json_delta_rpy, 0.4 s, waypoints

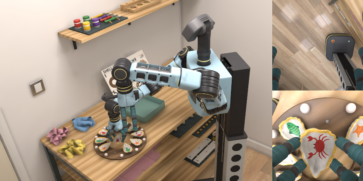R 541 -36 100, 0 -1 -100, 96 -28 0, 46, tips 19 -30 131, 19 32 131, -19 25 130, -19 -24 130. L 455 360 522, 0 0 -100, 0 -100 0, 112, tips 19 66 131, 19 -66 131, -19 -66 131, -19 66 131. Base. Camera 439 1322 1242, -2 -85 -53, -99 9 -10

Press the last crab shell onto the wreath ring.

{"right": {"position": {"x": -1.6, "y": -1.4, "z": 0.8}, "rotation": {"roll": 0.1, "pitch": 0.0, "yaw": 0.0}, "grip": 0.29, "thumb": {"thumb_x": -0.1, "thumb_y": 6.0, "thumb_z": -0.6}, "index": {"index_x": 0.0, "index_y": -10.3, "index_z": -1.6}, "middle": {"middle_x": 0.0, "middle_y": -5.0, "middle_z": -1.3}, "ring": {"ring_x": 0.0, "ring_y": 4.4, "ring_z": -1.0}}, "left": {"position": {"x": -2.5, "y": -2.1, "z": 1.8}, "rotation": {"roll": 0.1, "pitch": -0.1, "yaw": 0.0}}, "base": {"forward": 26.7, "left": 23.9, "turn_left": -0.1}}
